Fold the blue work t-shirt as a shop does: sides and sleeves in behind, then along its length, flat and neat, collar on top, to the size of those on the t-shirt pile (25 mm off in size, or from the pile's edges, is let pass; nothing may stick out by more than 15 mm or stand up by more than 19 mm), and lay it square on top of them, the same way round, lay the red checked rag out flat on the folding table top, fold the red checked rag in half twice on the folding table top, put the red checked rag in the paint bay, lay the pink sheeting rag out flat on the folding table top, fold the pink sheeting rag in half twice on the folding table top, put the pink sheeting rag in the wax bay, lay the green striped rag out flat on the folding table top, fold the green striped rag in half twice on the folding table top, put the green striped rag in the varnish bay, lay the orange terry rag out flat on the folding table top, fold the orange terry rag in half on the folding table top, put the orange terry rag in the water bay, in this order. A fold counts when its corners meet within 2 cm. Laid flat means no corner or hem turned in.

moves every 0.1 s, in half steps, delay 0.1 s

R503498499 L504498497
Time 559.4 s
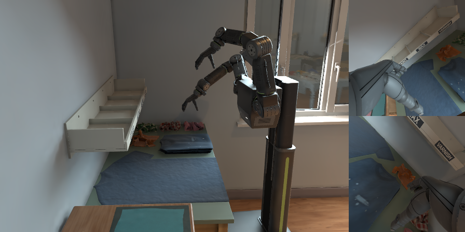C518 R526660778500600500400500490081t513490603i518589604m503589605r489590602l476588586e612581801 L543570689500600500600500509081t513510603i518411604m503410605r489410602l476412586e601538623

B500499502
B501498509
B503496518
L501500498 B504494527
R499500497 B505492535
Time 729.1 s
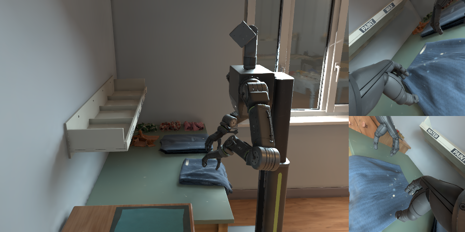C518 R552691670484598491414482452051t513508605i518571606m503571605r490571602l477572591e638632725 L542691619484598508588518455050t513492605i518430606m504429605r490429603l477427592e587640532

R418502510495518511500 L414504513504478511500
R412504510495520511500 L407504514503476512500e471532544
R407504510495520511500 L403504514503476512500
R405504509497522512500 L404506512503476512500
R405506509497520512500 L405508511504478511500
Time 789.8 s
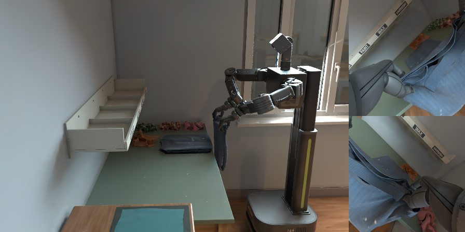C518 R575678772480598498402480492000t521548599i516568609m503540606r489557602l477558592e610611845 L575677718480598500598520497003t514474605i518458605m507458605r490462602l477429592e618615646

hold
hold
R503498499e509528509
Re520556518
Re531580523
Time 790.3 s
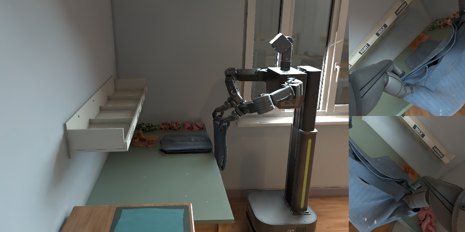C518 R575678771480598498402480492000t521548599i516568609m503540606r489557602l477558592e611615846 L575677718480598500598520497003t514474605i518458605m507458605r490462602l477429592e618615646

Re535584521
Re537584515
Re535576510
hold
R501500503
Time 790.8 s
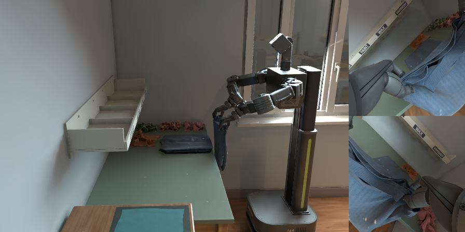C518 R575678771480598498402480492000t521548599i516568609m503540606r489557602l477558592e618631849 L575677718480598500598520497003t514474605i518458605m507458605r490462602l477429592e618615646

hold
hold
hold
hold
hold
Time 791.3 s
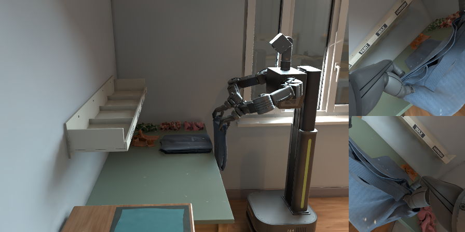C518 R575678772480598498402480492000t521548599i516568609m503540606r489557602l477558592e619631849 L575677718480598500598520497003t514474605i518458605m507458605r490462602l477429592e618615646

B502500500
B508500500
B517500500
B527500500
B535500500
B543500500
